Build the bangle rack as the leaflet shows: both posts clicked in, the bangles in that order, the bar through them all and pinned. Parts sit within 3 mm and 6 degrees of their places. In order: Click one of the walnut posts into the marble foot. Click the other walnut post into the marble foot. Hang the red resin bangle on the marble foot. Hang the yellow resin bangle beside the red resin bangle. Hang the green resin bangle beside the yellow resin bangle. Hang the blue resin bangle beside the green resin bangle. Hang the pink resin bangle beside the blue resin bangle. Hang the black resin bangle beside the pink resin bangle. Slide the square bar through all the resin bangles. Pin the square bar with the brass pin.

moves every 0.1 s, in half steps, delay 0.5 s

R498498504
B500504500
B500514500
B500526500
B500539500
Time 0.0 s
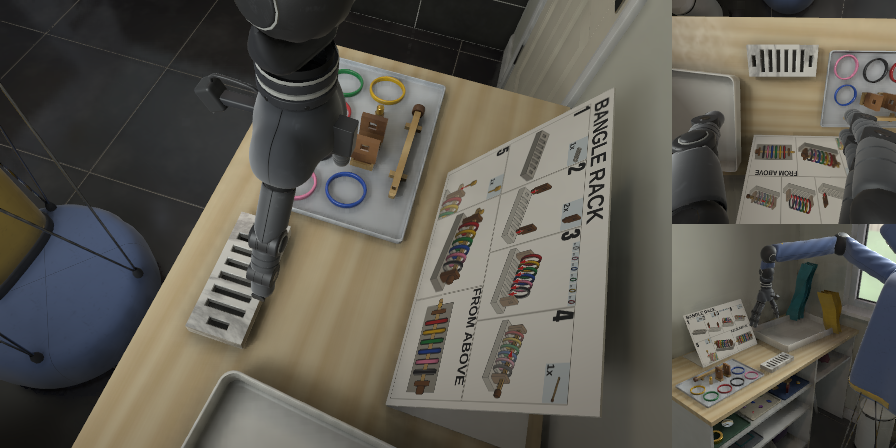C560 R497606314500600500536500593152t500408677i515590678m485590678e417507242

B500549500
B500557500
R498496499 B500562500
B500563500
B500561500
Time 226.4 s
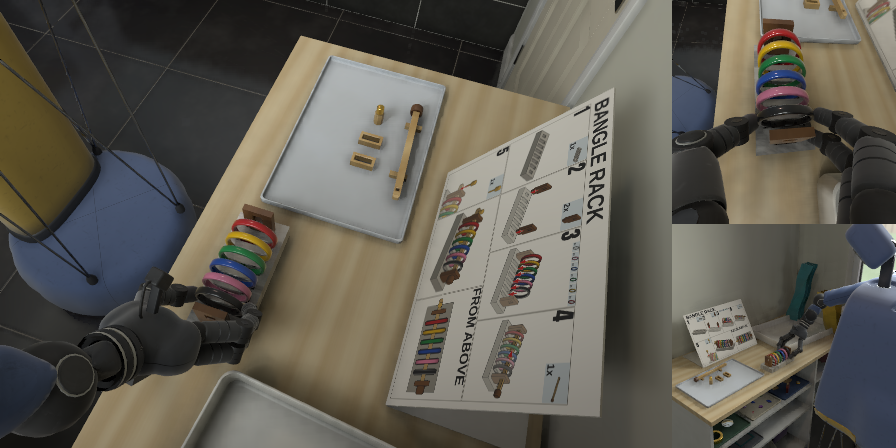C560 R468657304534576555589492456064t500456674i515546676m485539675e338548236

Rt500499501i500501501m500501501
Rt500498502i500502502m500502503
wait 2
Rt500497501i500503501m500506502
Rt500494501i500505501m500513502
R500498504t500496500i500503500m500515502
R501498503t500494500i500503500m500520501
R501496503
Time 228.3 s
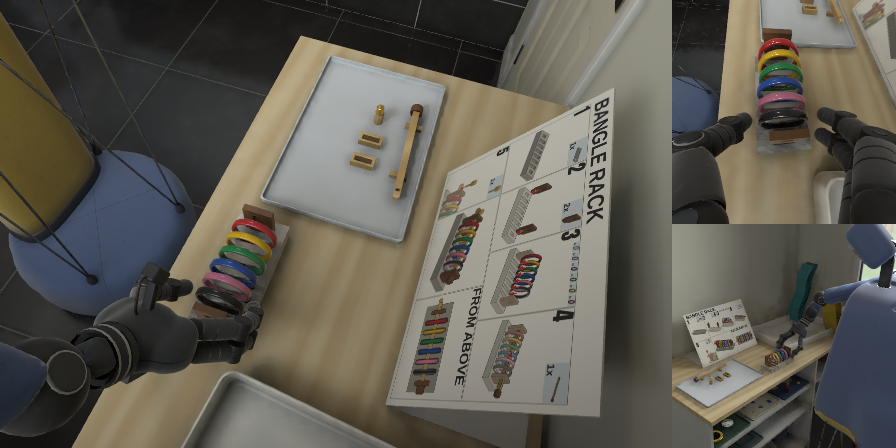C560 R468652303534576555589492456086t500446677i515553678m485554679e337547236

hold
Rt500498500i500502500m500501500
Rt500489503i500511502m500510502
Rt500476503i500524502m500518502
Rt500472501i500527501m500530500
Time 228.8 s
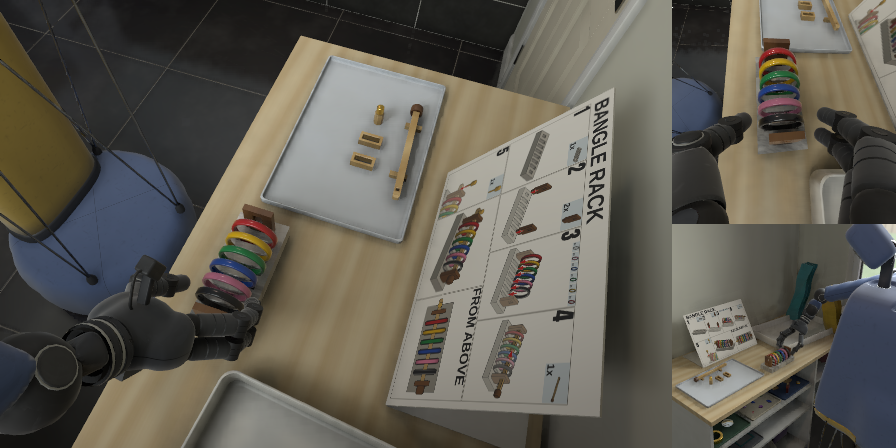C560 R468649303534576555589492456086t500445677i515553678m485554679e336545236

Rt500478498i500526498m500522499
Rt500487497i500516497m500518497
Rt500490497m500509498
Rt500494498i500503499
Rt500498500
R498492504t500503501i500498501m500498501
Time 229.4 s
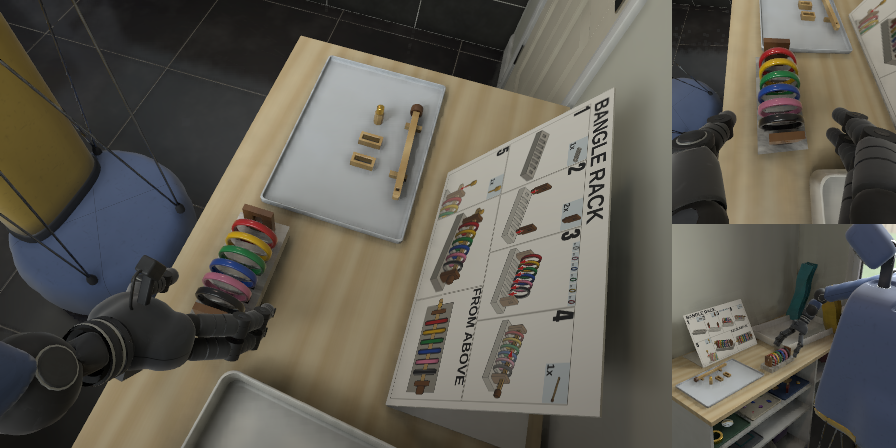C560 R468649303534576555589492456128t500423680i515574681m485572681e336545236

R499486502t500508503i500494502m500494502
R499472502t500505500i500495500m500495500
R499458502
R510450516497500501500t500508498i500491499m500491499
R526450538494498504500t500509499i500490499m500490499
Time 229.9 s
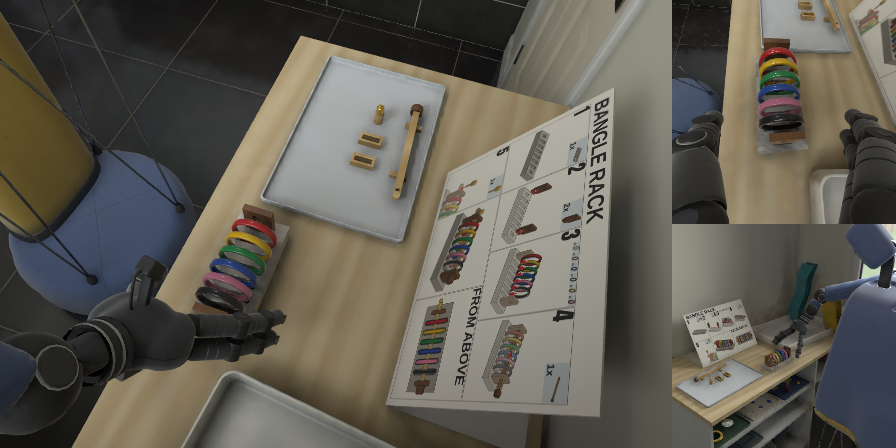C560 R468649303534576555589492456152t500408677i515591678m485591678e336545236

R547464562490496506500t500509499i500489499m500489499e580476506
R562484578487496507500t500507500i500490500m500490500
R570496589485496508500t500506500i500489500m500489500
R568498592483496507500t500506500i500494500m500495500e631482530
R566500591483496507500t500507500i500495500m500490500
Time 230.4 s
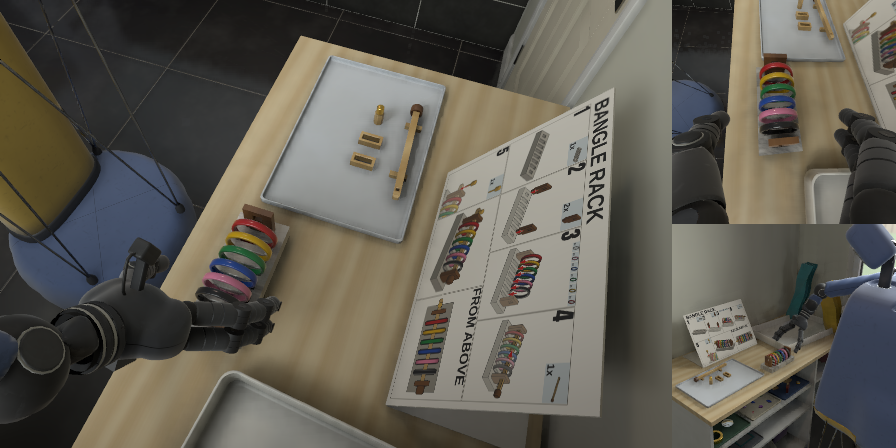C560 R469640305534577554589492456140t500418677i515580679m485580679e335543236

R563500588483496507500t500508500i500495500m500495500e631480546
R565502589483496507500t500508500i500489500m500490500
R567500590483496507500t500508500i500495500m500495500e631478564
R566504591483496507500t500508500i500490500m500490500
R565502593483498507500t500507500i500495500m500495500e627480582
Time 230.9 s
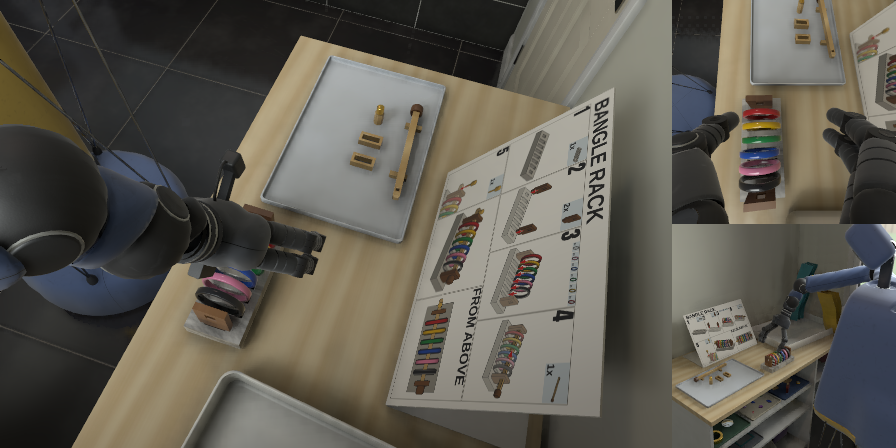C560 R486637326526585545592493460114t500429677i515566678m485566678e364537241

R565502593483498507500t500507500i500489500m500490500
R567504594483496507500t500507500i500495500m500495500e622482599
R566504591484496505500t500507500i500490500m500495500
R564502590484496505500t500510500i500495500m500495500e606484614
R563504592483496507500t500511500i500490500m500489500
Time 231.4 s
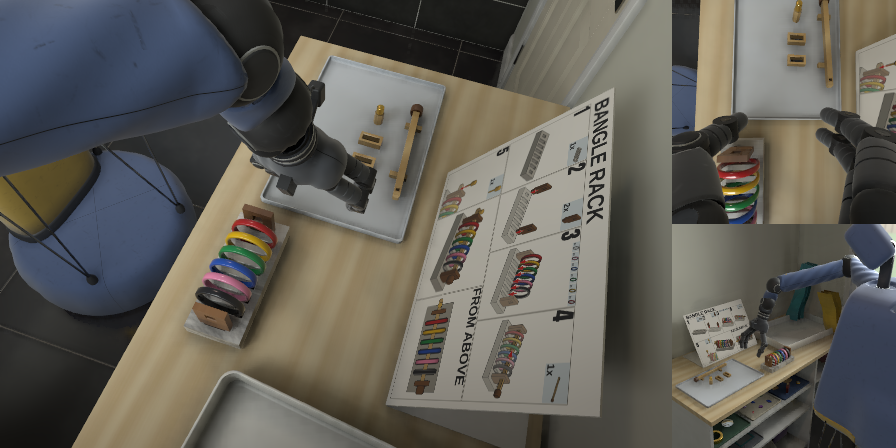C560 R504639348518592534593495465091t500441677i515555678m485554678e400532256

R568502592481496506500t500510500i500495500m500495500
R570502589482496504500t500510500i500490500m500489500
R566504587484496505500t500505500i500495500m500495500e581514637
R563504583484496505500t500506500i500490500m500489500e572526637
R559506583484496505500t500506500i500495500m500495500e562532639
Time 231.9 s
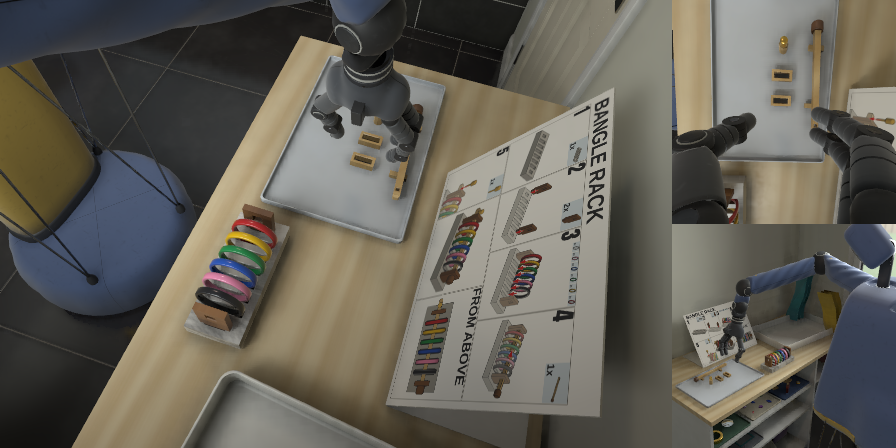C560 R520641370511597522595497468072t500451677i515545678m485547678e432527283

R553512578487498504500t500506500i500495500m500494500
R540528558489498504500t500502500i500499500m500498500
R525544535491498500500t500507498i500494499m500494499
R510550516t500502500i500497500m500497500
R502542505t500506498i500496499m500496499
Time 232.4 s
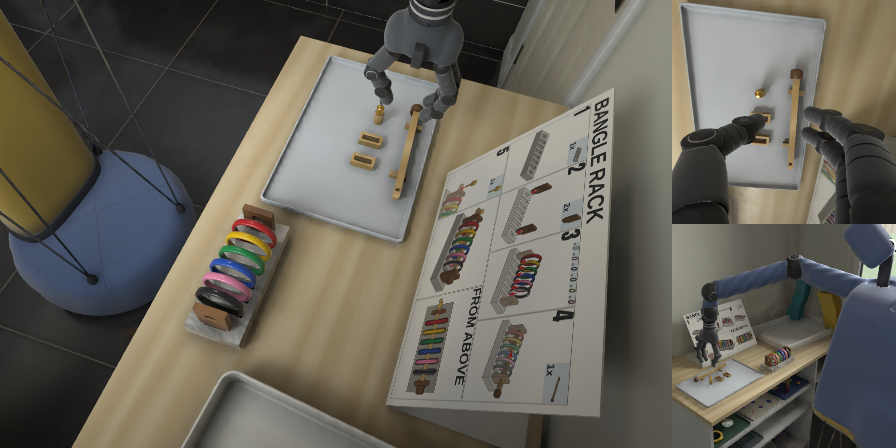C560 R540643394502600507596500473046t500465677i515533678m485533678e455528319

R499526502t500499500i500500501m500501500
R498514504m500501500
R498504504t500497501i500501500
hold
hold
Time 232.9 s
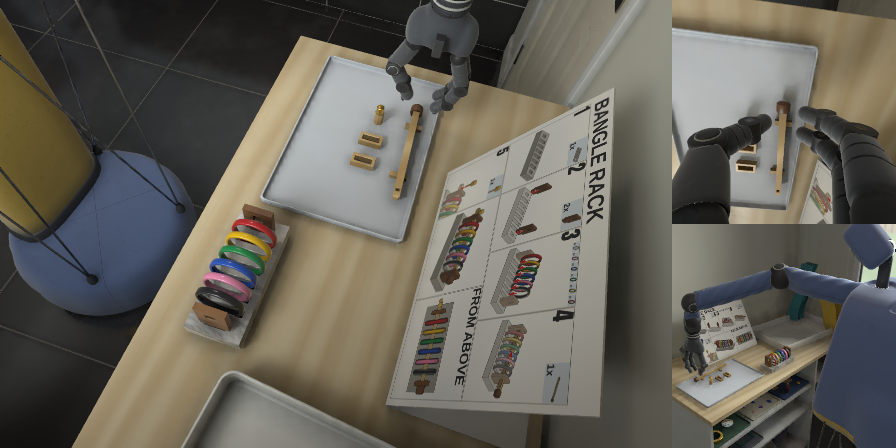C560 R549653405499600500597500474033t500472676i515527678m485527678e464535344

hold
R498498504500504500500t500502500i500499500m500499500
R496500503500506500500t500505498i500496499m500497499
R496502504500510500500t500502500i500499500m500499500
R495504506500516500500t500505499i500496499m500496499
R495508506500520500500t500500501i500500501m500499500
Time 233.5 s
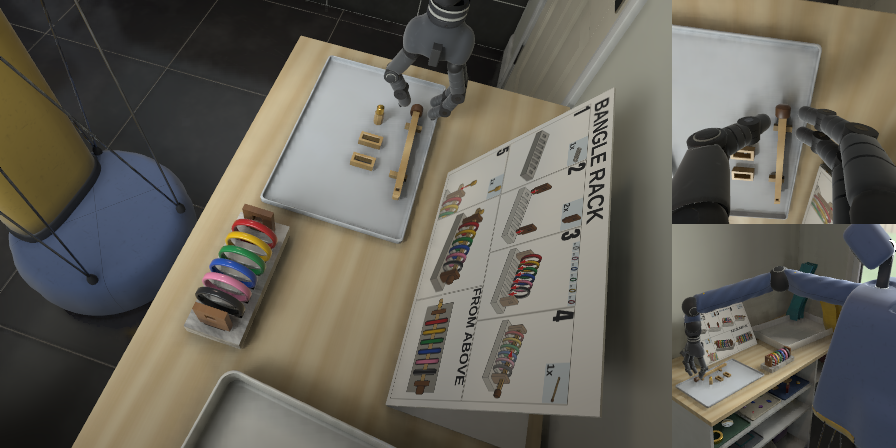C560 R548656405500600500597500474034t500471676i515528678m485527678e464538344

R495512506500520500500t500506498i500495499m500495499
R496514504500512500500t500498501i500501501m500501501e503514508
R496512503500504500500m500501501
R499508502i500502501
R499506502
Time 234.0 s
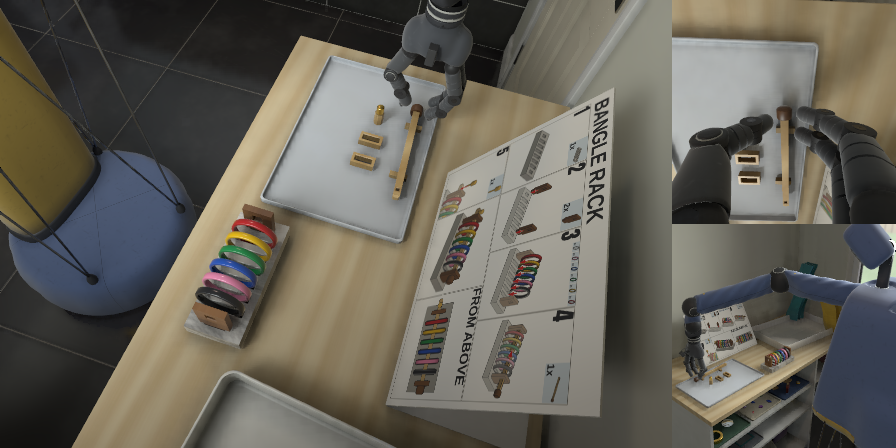C560 R548657406500600500594500465027t500475676i515525677m485525677e464540344

R499506502
R499502502500500500500
R499500502
hold
hold
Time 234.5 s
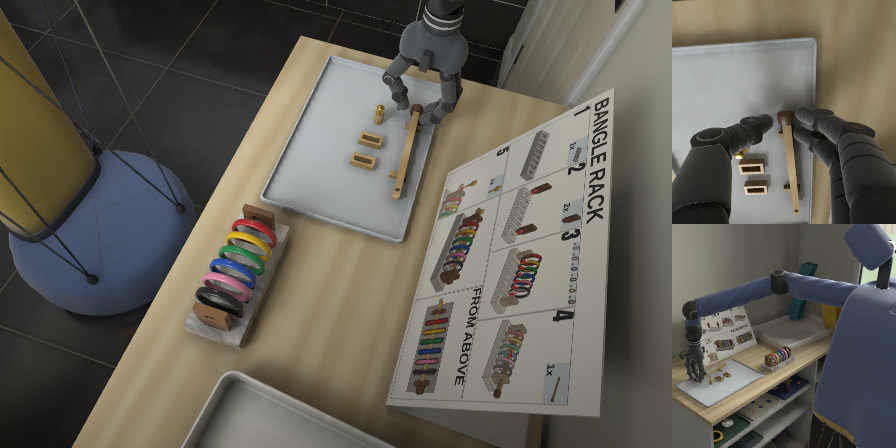C560 R548660406500600500591500458028t500474676i515525678m485525678e464542344

hold
Rt500505500i500495500m500495500
hold
Rt500505500i500495500m500495500
Rt500505500i500495500m500495500
Rt500502500i500495500m500495500
Rt500503499i500497499m500497499
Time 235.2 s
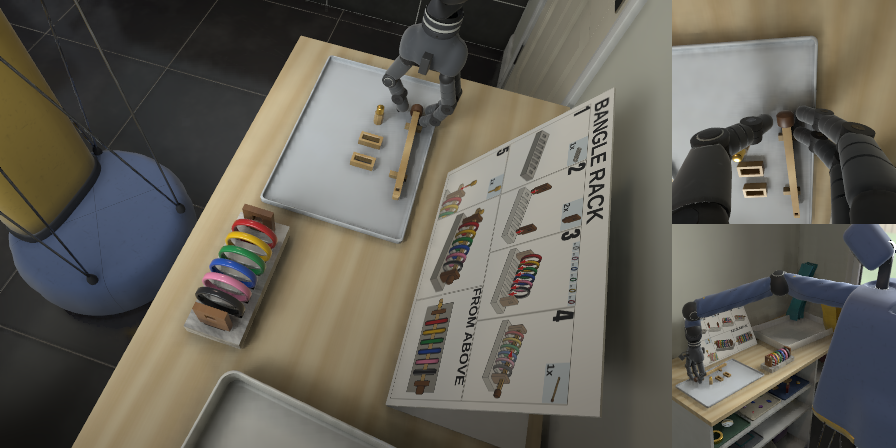C560 R548661406500600500591500458029t500474677i515525678m485525678e464543344

Rt500510496i500492497m500493497
Rt500518492i500488494m500488494
Rt500520491i500486494m500486494
Ri500486495
Ri500485495
hold
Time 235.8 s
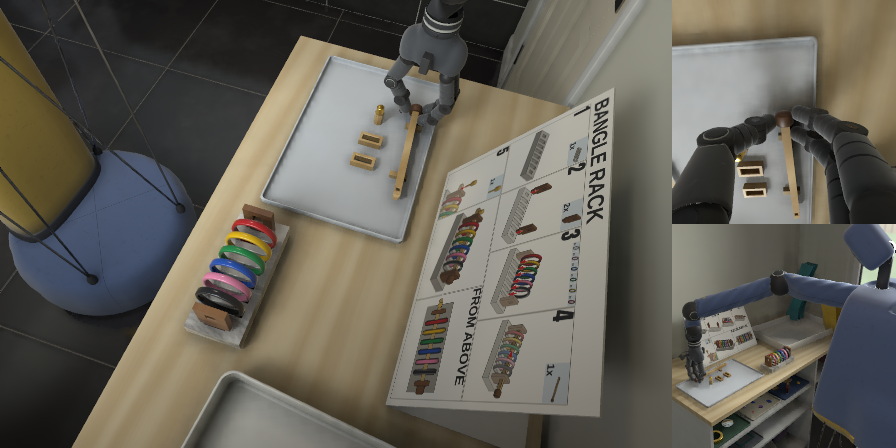C560 R548661406500600500591500458018t500479677i515519679m485519679e464543344

hold
R496494503
R496490503
R498486504
R498484504
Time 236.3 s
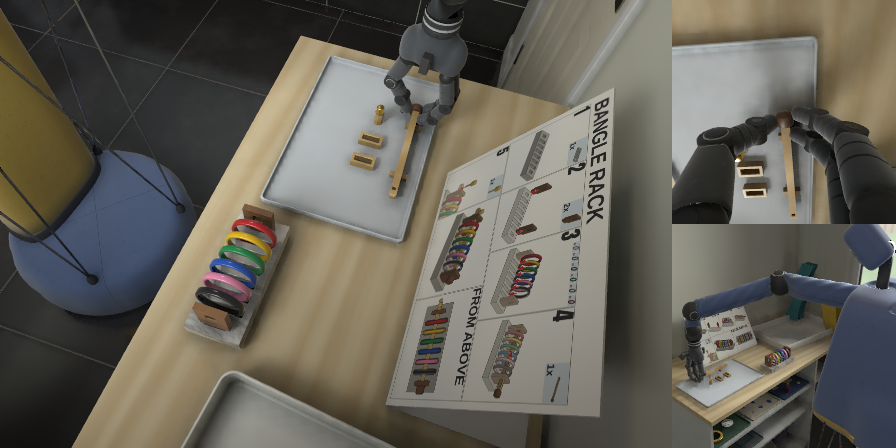C560 R548661406500600500591500458015t500481676i515519678m485518677e464543344

R496482503
R496482503
R496480503
R496480503
R495482502
R495486502
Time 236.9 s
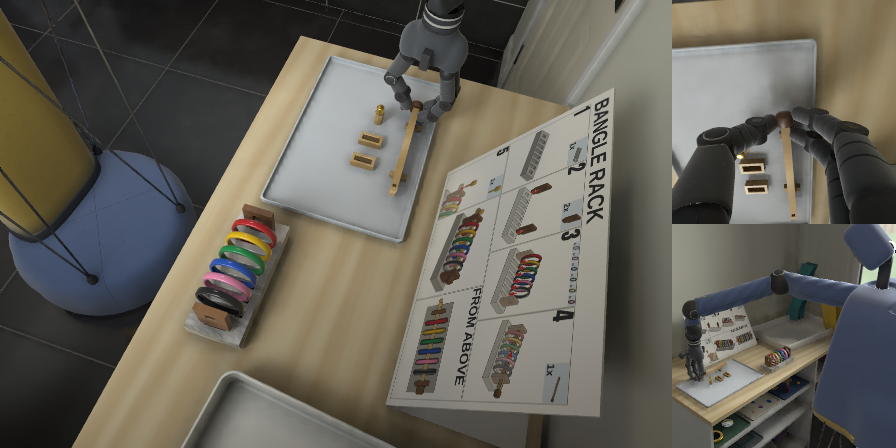C560 R547659407500600500591500458015t500481676i515519678m485518677e464542344

R497490501
hold
hold
hold
R494492499500496500500
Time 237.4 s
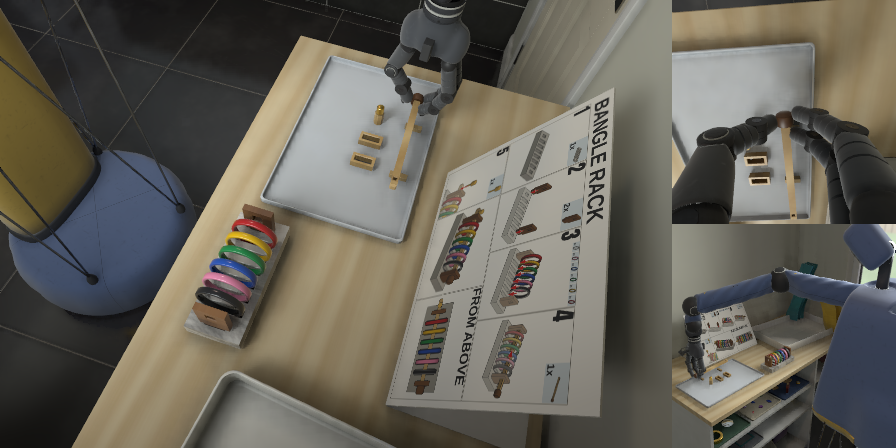C560 R547655407500600500591500458015t500481676i515519678m485518677e464540343

R486484493500492500500e496486489
R475470483500484500500e493456479
R463460475500476500500e488440467
R455450469500470500500
R449452463499468502500
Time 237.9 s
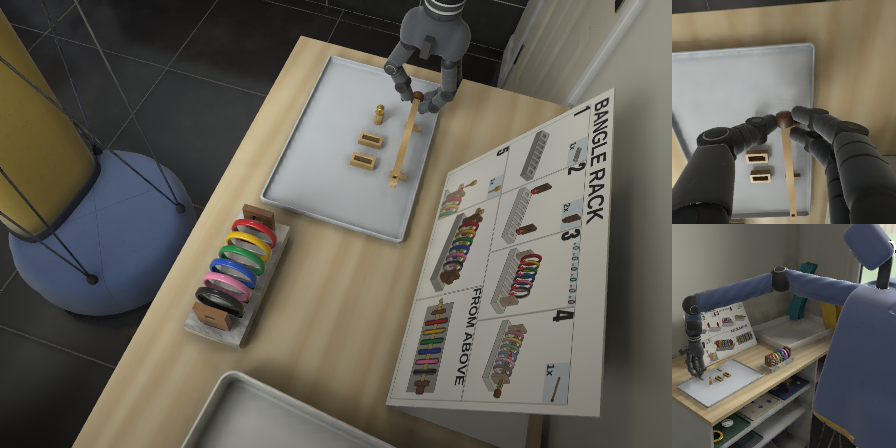C560 R546654407500600500591500458015t500481676i515519678m485518677e464539342

R451448460499466502500
R448454456499464502500e472456444
R445466448499462502500
R445476439501462503500
R445486436501462503500e462474434
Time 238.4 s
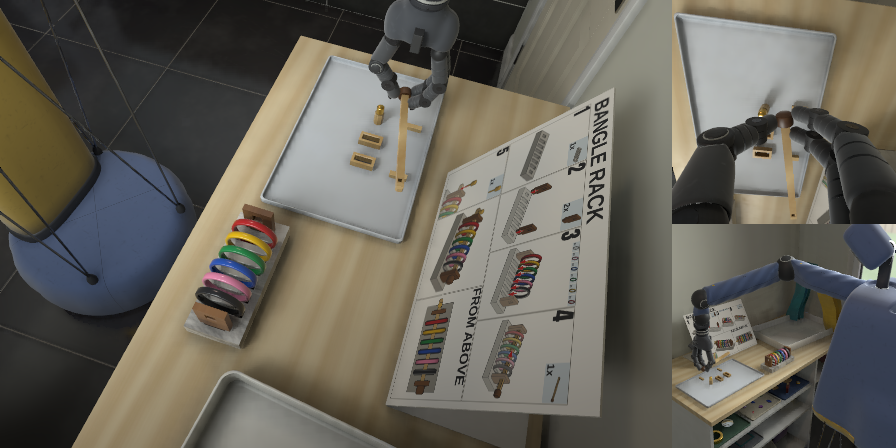C560 R538645401500600500597500477015t500481676i515519678m485518677e460527333

R446486435499462502500
R445488436499462502500
R445490436499462502500
R442492437499462502500e454480439
R441494439499464502500
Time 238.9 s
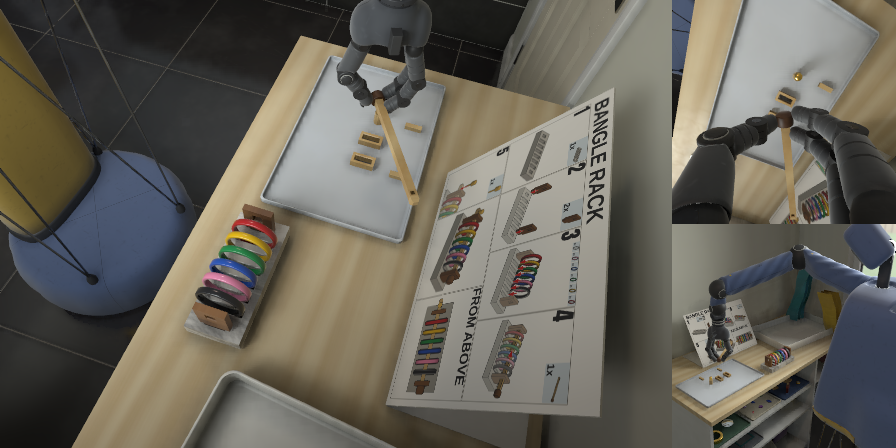C560 R524636386500600500599500511015t500481676i515519678m485518677e451516315

R443494440499464502500
R443494440501462503500e450484444
R445494439499462502500
R446494437500464500500
R444494438500464500500
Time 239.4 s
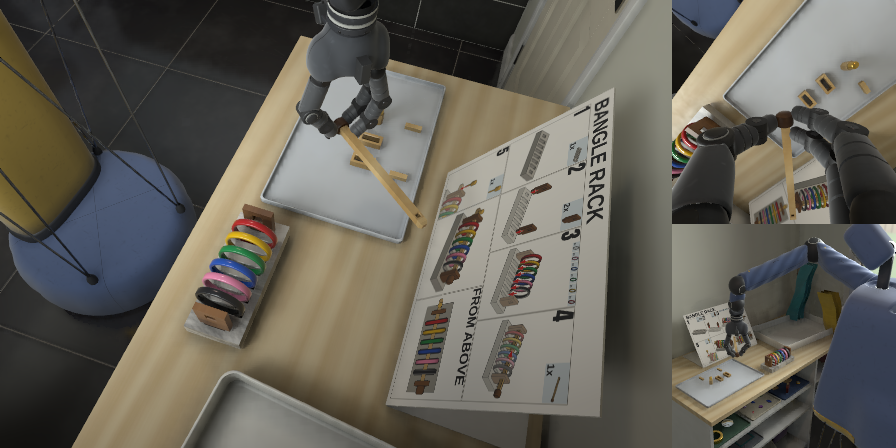C560 R509634369501600500589500545015t500481676i515519678m485518677e439509298

R444492438499462502500e442502442
R444490438499462502500t500518493i500484494m500487496
R445492439499464502500
R445492439499464502500e438492453
R445494436499462502500
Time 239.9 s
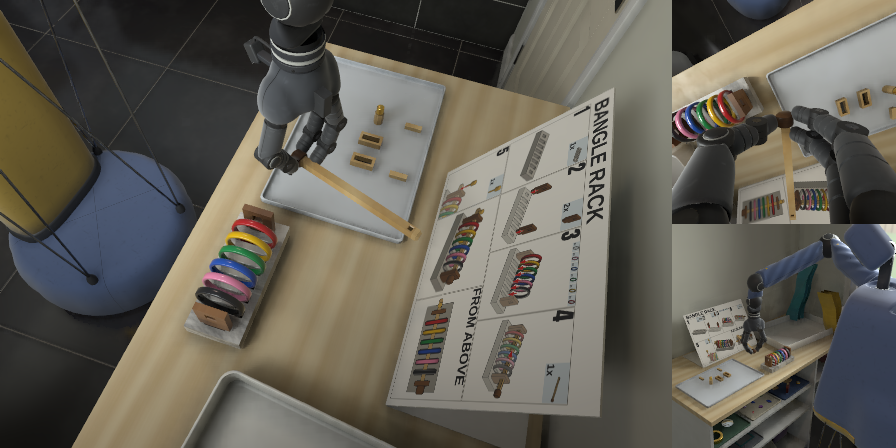C560 R494634352501600500569499573015t500481676i515519678m485518677e425504283

R449496432500462500500
R457498429500464500500e436498459
R465500427499464502500
R473502424497462501500
R477502421498462499500e445504468
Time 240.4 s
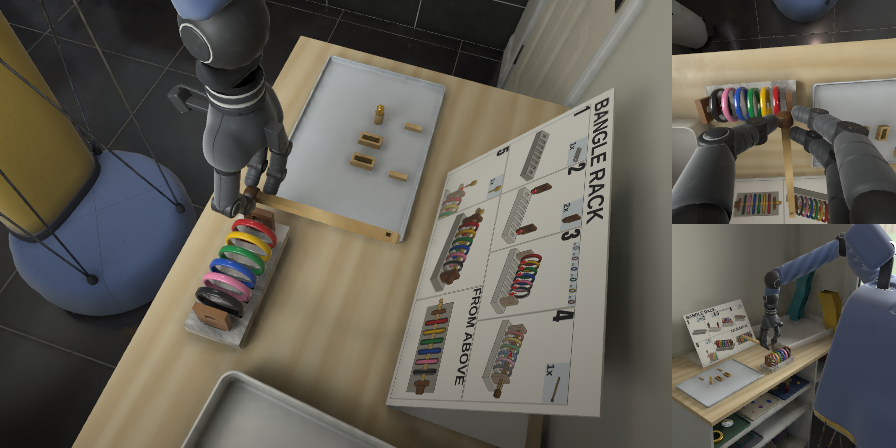C560 R479632335500600500539500592015t500481676i515519678m485518678e407503268

R477500421500462500500
R478500424500462500500
R477504426497464501500
R479502425498464499500e448520474
R478500424498462499500
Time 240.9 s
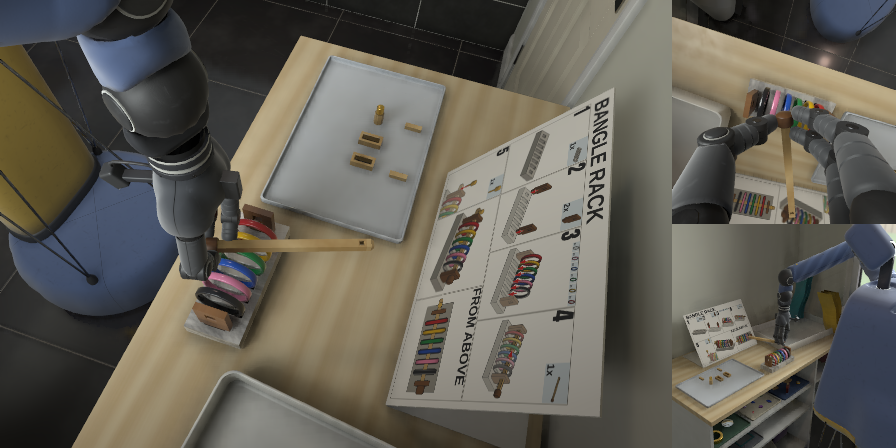C560 R469633317500600500509500600015t500481676i515519678m485518678e390502257

R477498421498462499500
R477496421498462499500e449522477
R476500423499462502500e448536474
R478502424499464502500
R478502424498464499500
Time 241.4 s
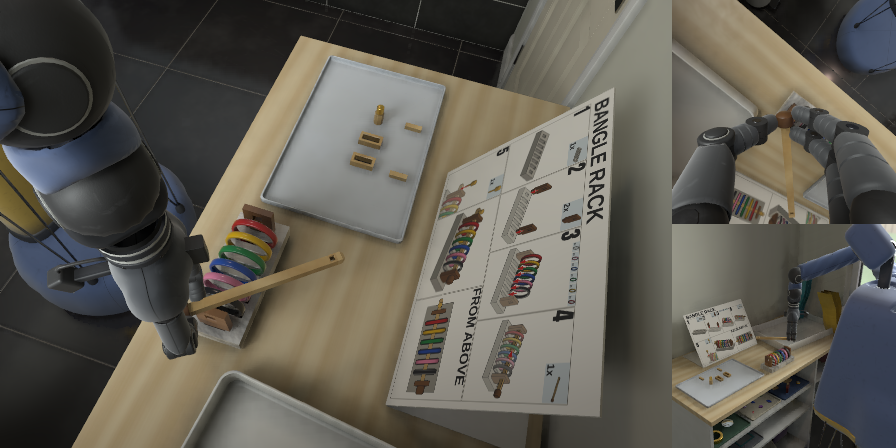C560 R463634295500600501474499597015t500481676i515519678m485518678e375504250

R478498424498462499500
R475498425498462499500e462504490
R477502426498464499500
R481510430497466501500
R485522441497468501500e483536489
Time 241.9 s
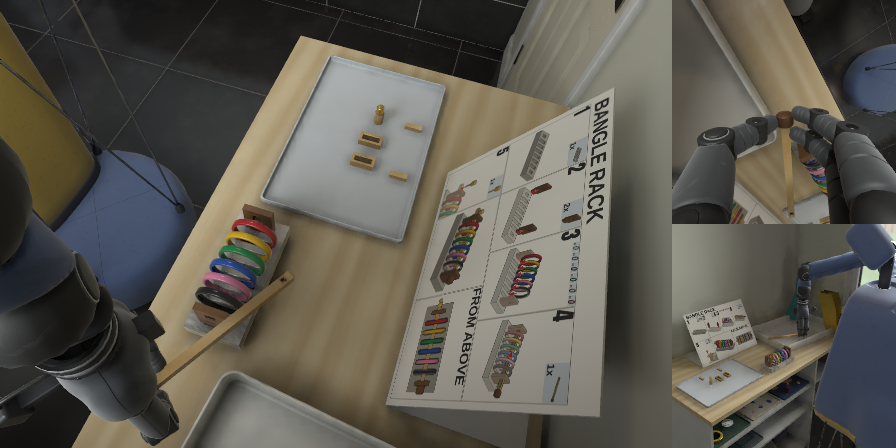C560 R457635274499600501442499582015t500481676i515519678m485518678e361510244

R490530462496474500500
R491536478496482500500
R498530495496490500500
R501528503
R503524508498498499500
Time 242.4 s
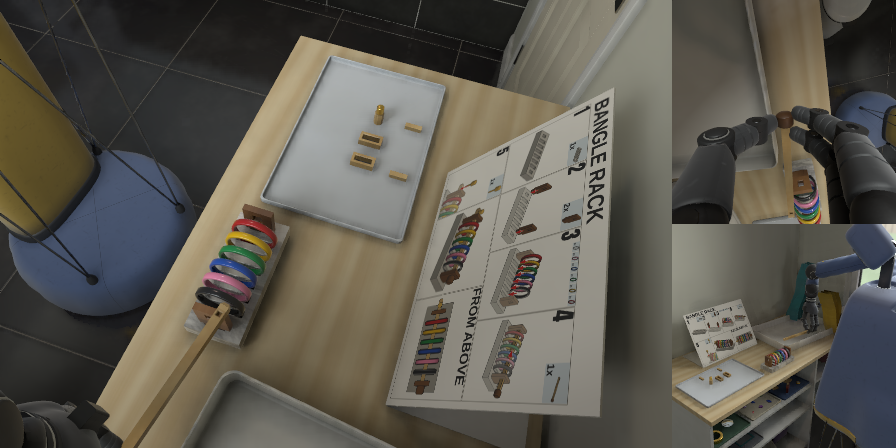C560 R451637251499600500416499555015t500481676i515519678m485518678e351512241

R501520507e504528497
R499512506
R498506504e498526495
R500498504
hold
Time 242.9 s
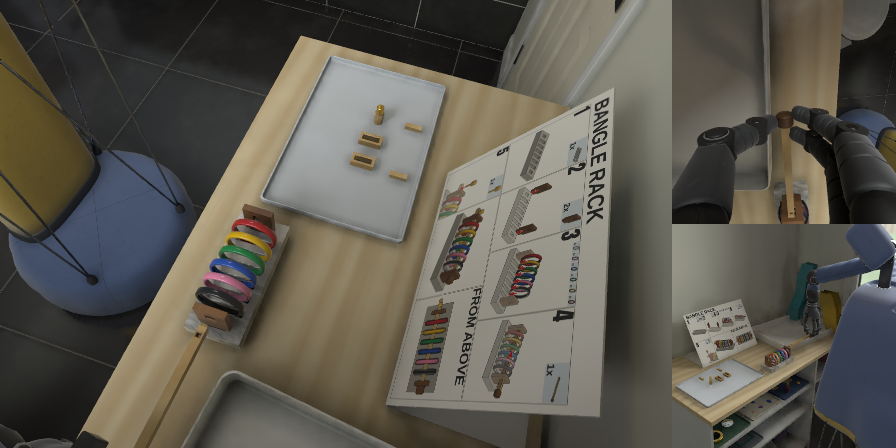C560 R450646247499600498410500544015t500481676i515519678m485518678e351518240

R498498504
hold
hold
R499498502
R499498502501500498500
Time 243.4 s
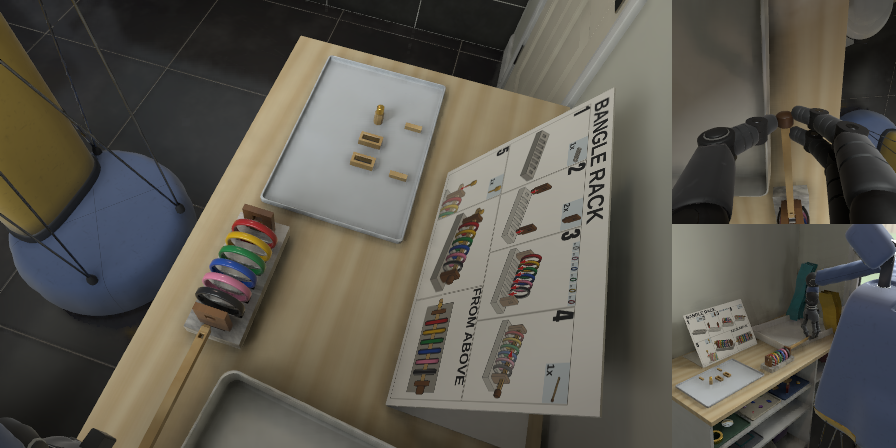C560 R450649248499600498410500544015t500481676i515519678m485518678e351523239

R501500503503498499500
R502500505503498499500
R504500506503498499500
R503500508504498497500
R504498511
R501496512
R502496514
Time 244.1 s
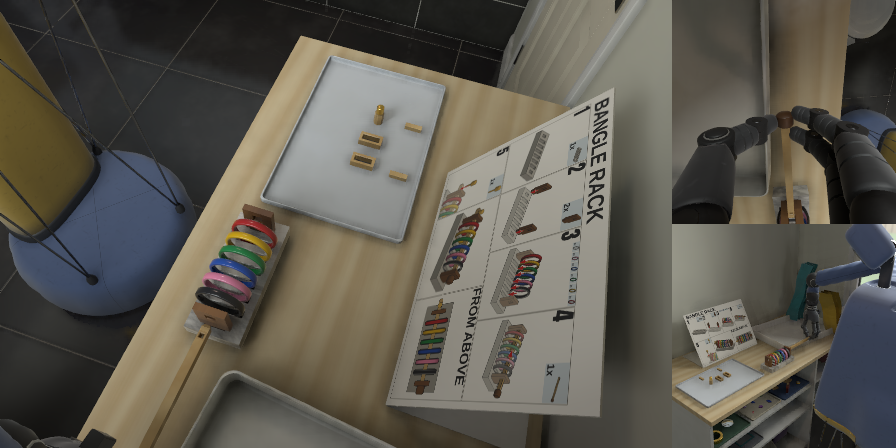C560 R450650248500600499410500543015t500481676i515519678m485518678e351523239

R502496514
R505494516
R504494518
R504496520
R504496520
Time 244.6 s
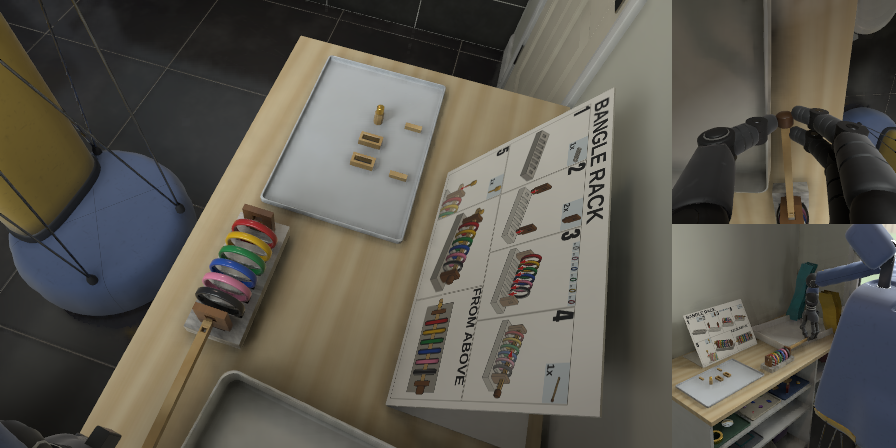C560 R452651249501600501409500542015t500481676i515519678m485518678e351524239

R504496520
R504496520
R501498516
R502498510
hold
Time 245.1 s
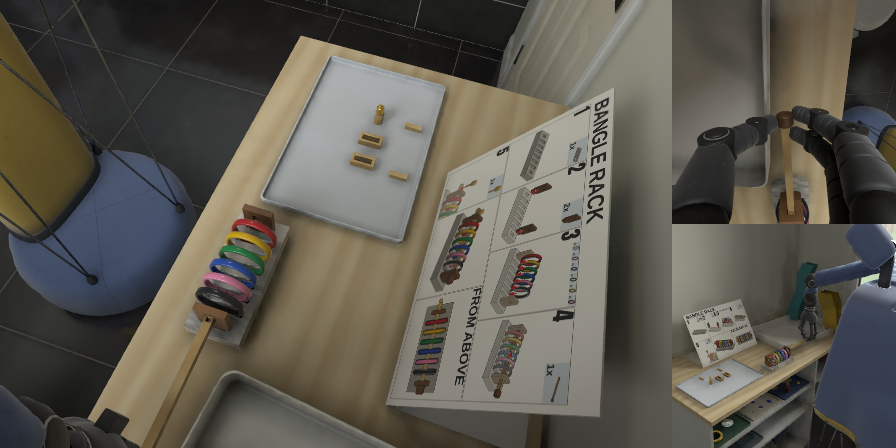C560 R453650253501600501409500542015t500481676i515519678m485518678e352524239

hold
hold
R499496506
R501496512
R504496520
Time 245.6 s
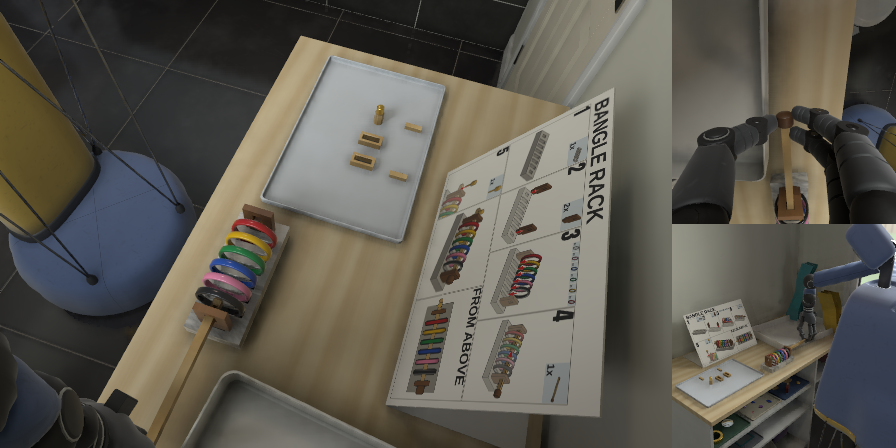C560 R454650257501600501409500542015t500481676i515519678m485518678e354524240

R505496525
R505496530
R507496530e521494506
R508496529
R508494529
R505496530
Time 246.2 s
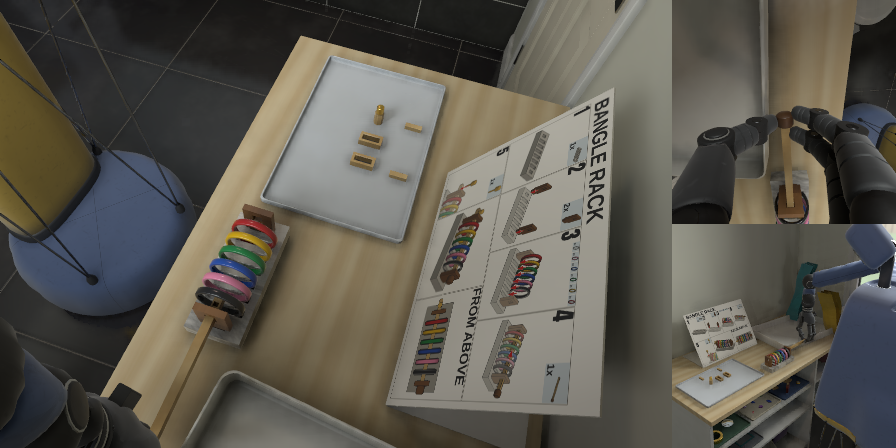C560 R455650259501600501409500542015t500481676i515519678m485518678e355524240

R505498530
R507498530
R510498530
R510496530
R508496529
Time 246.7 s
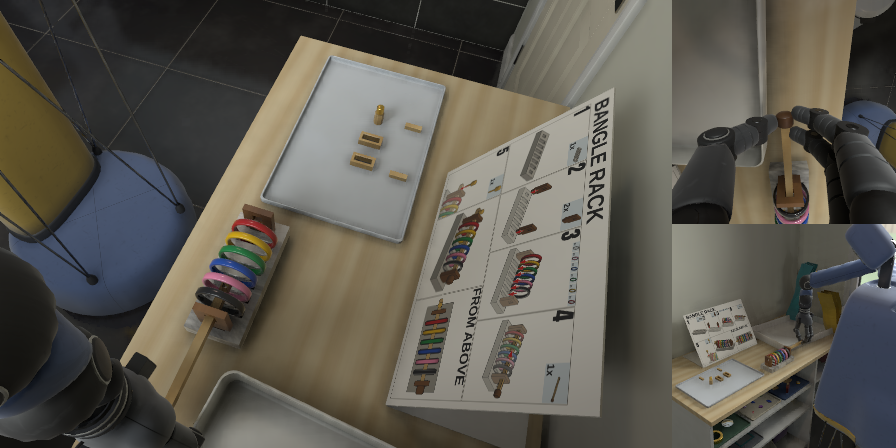C560 R457650266501600500409500542015t500481676i515519678m485517678e359522241

R504496522t500517493i500483493m500486494
R502496514
R500496509
hold
hold
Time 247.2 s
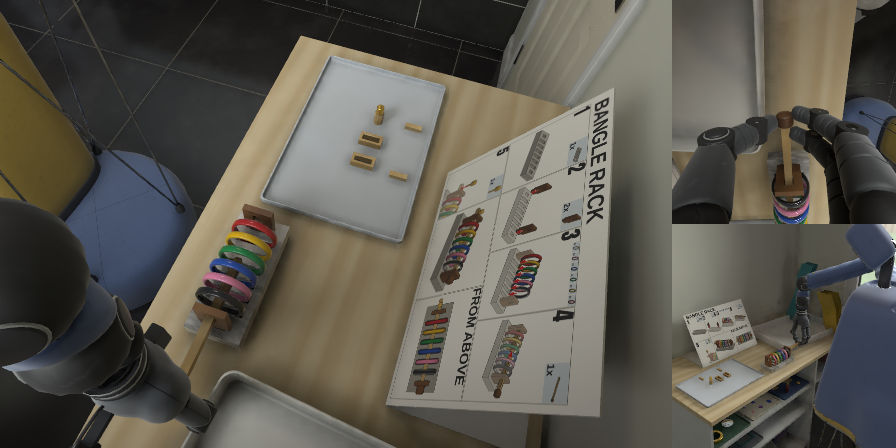C560 R459651272501600500409500542015t500481676i515519678m485517678e364523242

hold
R502498505
R502498510
R504498518500498500500
R505498525
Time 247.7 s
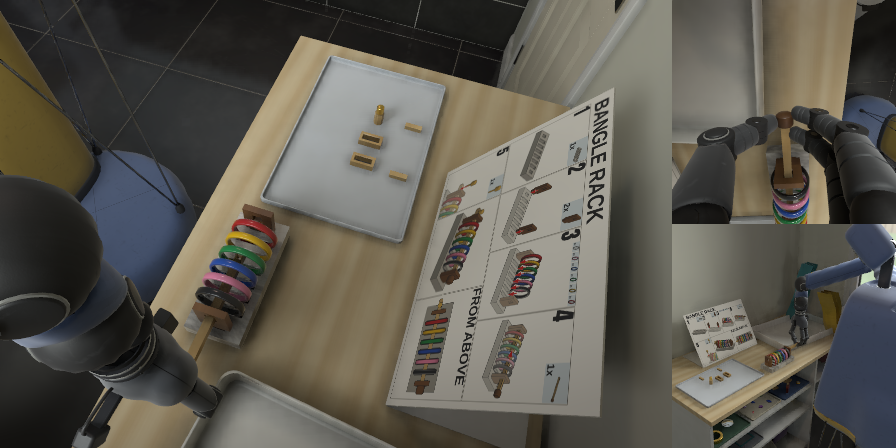C560 R460650276501600501409500542015t500481676i515518678m485517678e365523242

R506498528
R505498525e519496507
R505496525
R506494528
R508494529
R508496529
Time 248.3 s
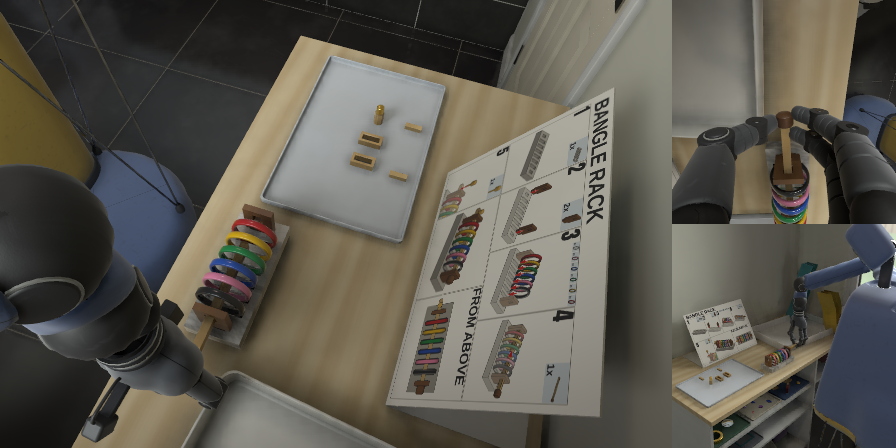C560 R461651279501600501409500541014t500481676i515518678m485517678e368523243

R505498525
R505498521
R504496518
R503496517
R501496512
